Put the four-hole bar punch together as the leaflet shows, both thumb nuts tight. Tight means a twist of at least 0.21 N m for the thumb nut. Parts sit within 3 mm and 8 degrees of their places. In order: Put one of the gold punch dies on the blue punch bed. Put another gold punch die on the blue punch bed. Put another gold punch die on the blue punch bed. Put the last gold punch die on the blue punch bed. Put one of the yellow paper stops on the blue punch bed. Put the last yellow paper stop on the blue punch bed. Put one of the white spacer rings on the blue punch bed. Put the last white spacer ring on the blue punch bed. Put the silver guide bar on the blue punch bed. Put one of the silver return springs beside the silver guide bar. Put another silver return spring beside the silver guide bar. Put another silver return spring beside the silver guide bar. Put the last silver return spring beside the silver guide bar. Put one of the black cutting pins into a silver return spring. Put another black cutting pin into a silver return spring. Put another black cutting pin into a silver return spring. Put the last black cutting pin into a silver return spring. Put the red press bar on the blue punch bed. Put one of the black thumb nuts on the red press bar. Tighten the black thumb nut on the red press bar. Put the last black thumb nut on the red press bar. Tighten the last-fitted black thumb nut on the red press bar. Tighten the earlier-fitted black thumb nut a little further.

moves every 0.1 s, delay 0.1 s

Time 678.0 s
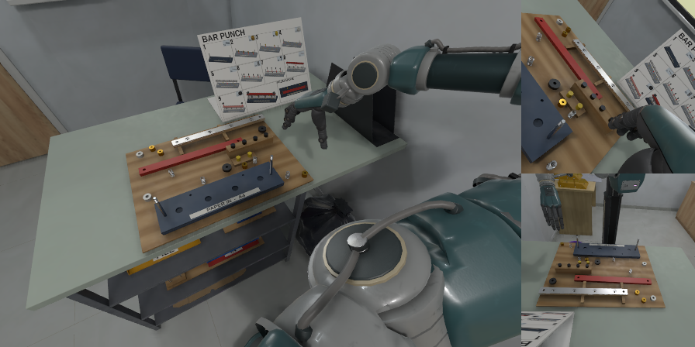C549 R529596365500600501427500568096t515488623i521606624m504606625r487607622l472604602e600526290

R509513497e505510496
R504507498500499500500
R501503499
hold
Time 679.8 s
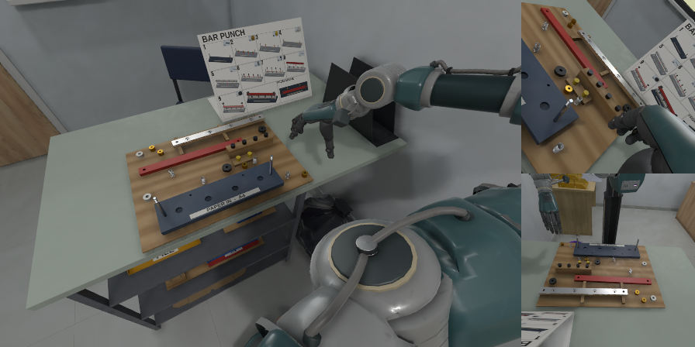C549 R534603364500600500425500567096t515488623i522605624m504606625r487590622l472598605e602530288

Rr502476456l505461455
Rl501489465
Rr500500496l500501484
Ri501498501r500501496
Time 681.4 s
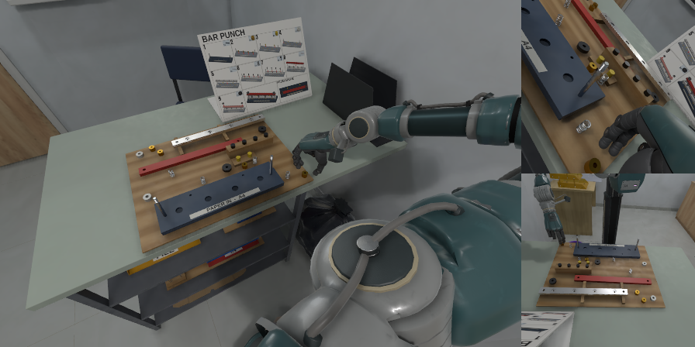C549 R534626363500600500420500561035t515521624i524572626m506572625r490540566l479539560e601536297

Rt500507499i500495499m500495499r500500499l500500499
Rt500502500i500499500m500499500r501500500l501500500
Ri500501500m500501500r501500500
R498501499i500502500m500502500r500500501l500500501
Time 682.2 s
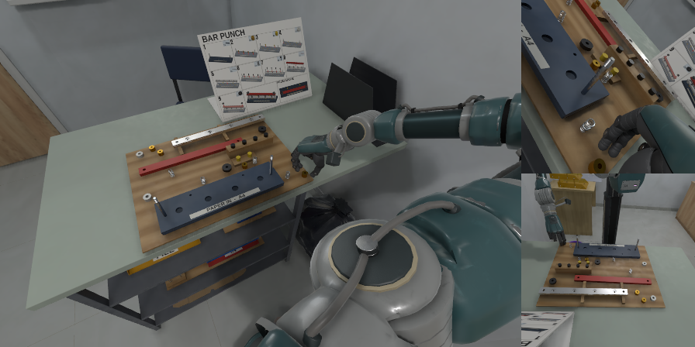C549 R534628364500600500420500560031t515524624i524570625m506570625r490540566l478539560e600537298

R499505499t500512500i500489500m500489500
R499503499t500511500i500489500m500488500
R499501499500499500500t500503499i500499499m500499499l501500499
Rt501509497i499497499m500496498r500501498l501500498
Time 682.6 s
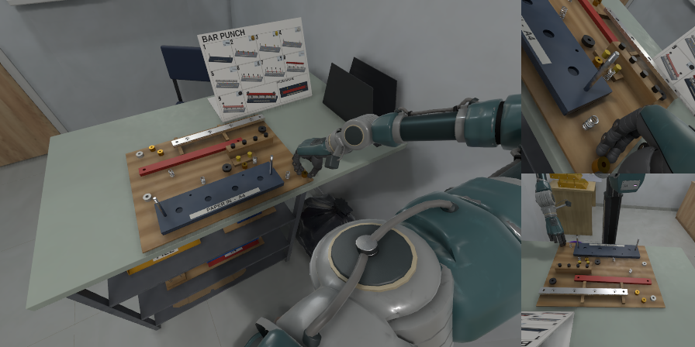C549 R534631364500600500420500560013t515533625i524561625m507561625r490540566l478539560e600537300

R499499499500501500500t502516494i498493498m499494497r500500497l501500497
R499499499t502518494i498490498m499491497
Ri499490497r500500497l501500497
R499498499t500509497i499493497m500495498r500500497
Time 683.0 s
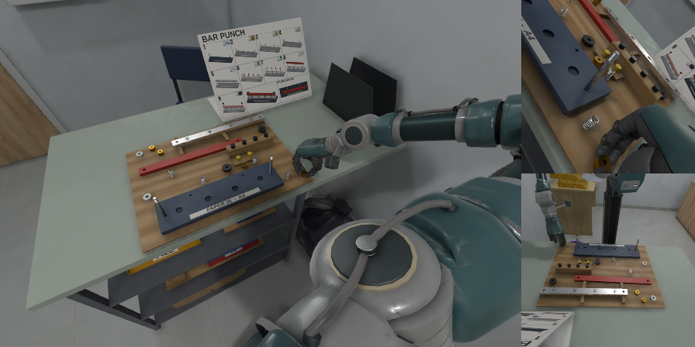C549 R534631364500600500420500560008t515536623i523561625m506560624r490540564l479539557e600537300

R499495499l500500498
R499491499r500500497l500500498
R499488499500499500500t501510497l500500498
R499488499
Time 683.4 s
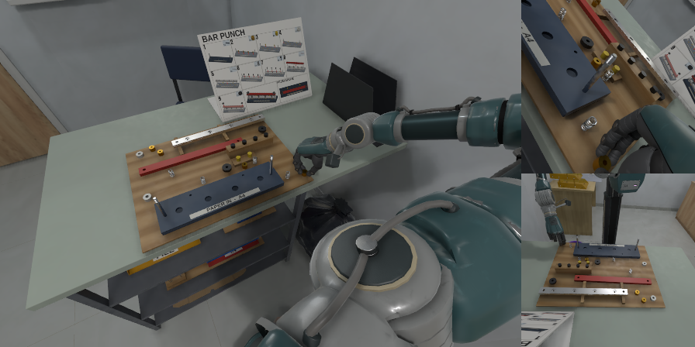C549 R534629364500600500420500560009t515536623i524560625m506559624r490540561l479539555e600537299

R499491499i499494498r500501498l500501498
R499495499
hold
Rr500501498l500501499
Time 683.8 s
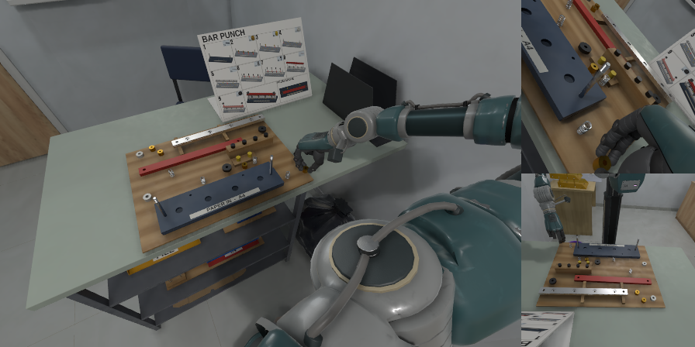C549 R534625364500600500420500560009t515536623i524560625m506559624r490540558l478540552e601536297

hold
hold
R499493499r500502499l500501499
R498484498500499499500
R494471498500496499500
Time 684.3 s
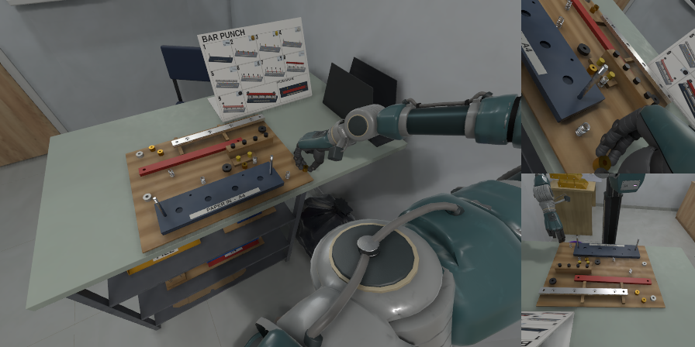C549 R534624364500600500420500560009t515536623i524560625m506559624r490542556l478542551e601536296

R490459497499494499500
R482453496499493499500
R473454494498492498500
R463465493498492498500t501512496i498493498
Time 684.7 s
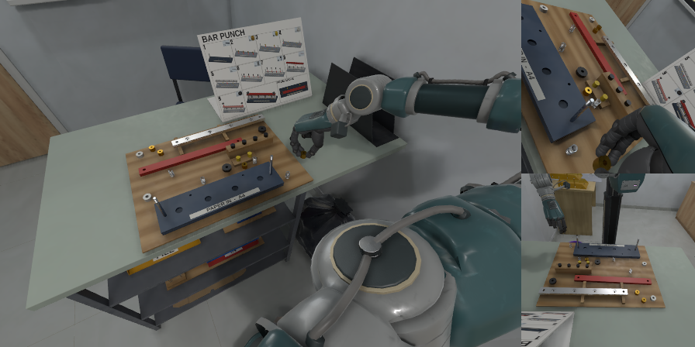C549 R528607363502600499415502553008t515536623i524560625m506559624r490543556l478542551e602535294

R454478492498492499500t502514495i498492497m500494497
R451497491499492499500t502516494i498491497m500493497
R454514491499493498500t501510497i499493498m500496499
R464530492499493498500t501511497
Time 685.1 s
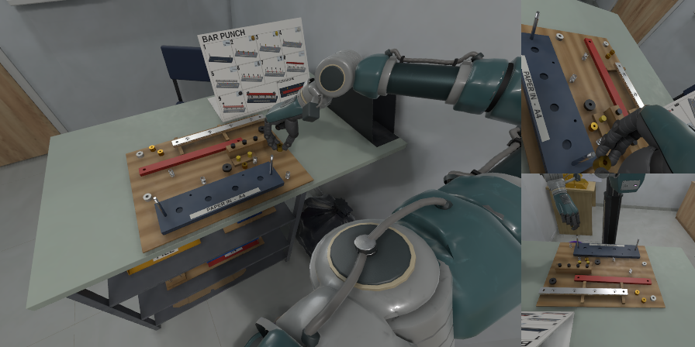C549 R511601360505600497409505542008t515536623i523560625m506559624r490543556l478542551e597536303

R474540494499492499500t501510497m500496498
R483543496500493499500t501511497m500495498
R490539497500494499500t502513495i498492497m500494497
R495530498500496499500t502515495i498491497m500493497
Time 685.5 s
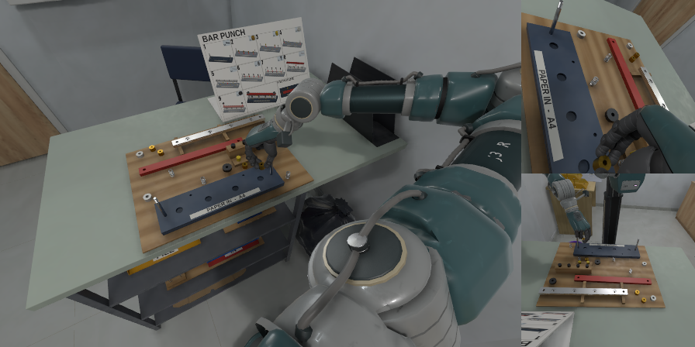C549 R501617357508600496406508532008t515536624i524560625m506559625r490543556l478542551e590542316

R498521499500498500500t502516494
R499512499500499500500t501510497i499493498m500496498
hold
hold
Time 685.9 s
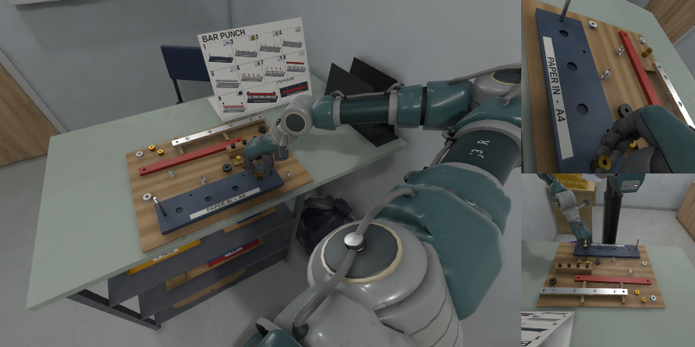C549 R500625358508600496405509529008t515536624i524560625m506559625r490543556l478542551e588545319

hold
R500499498
hold
R501499498
hold
R500499498
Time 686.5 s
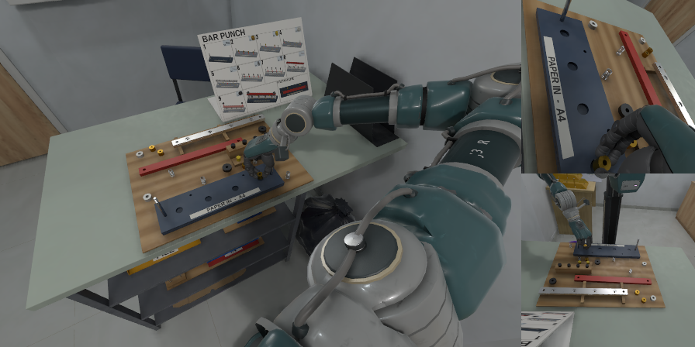C549 R500625357508600496405509529008t514536624i524560625m506559624r490543556l478542551e588545319

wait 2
R500500499
R500502499
R500505499
R500505499
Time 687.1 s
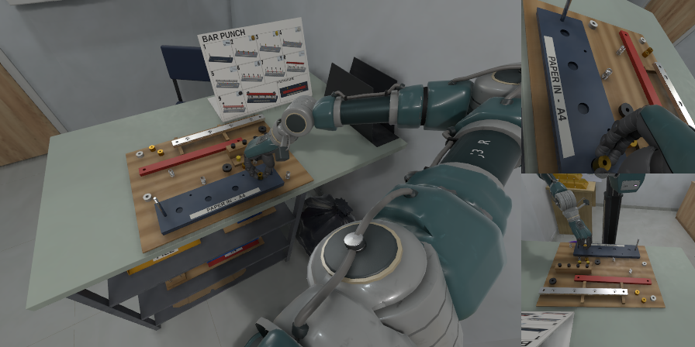C549 R500625357508600496405509529008t514536624i524560625m506559624r490543556l478542551e588545319

R500503500
R498501500
R497500500501500501500
R499501499502499505500
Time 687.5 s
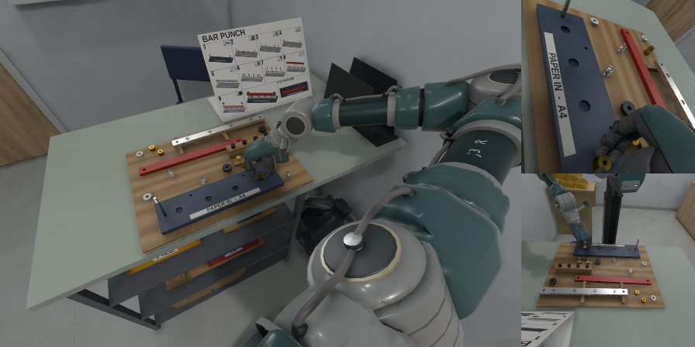C549 R500627358508600496405509529008t514536624i524559625m506559624r490543556l478542551e587546320

R502501498503499509500
R502501498502500507500t502513495i498493497
R501501499501500503500t503515495i498492497m500495498
Rt502510497i498493498m500496499
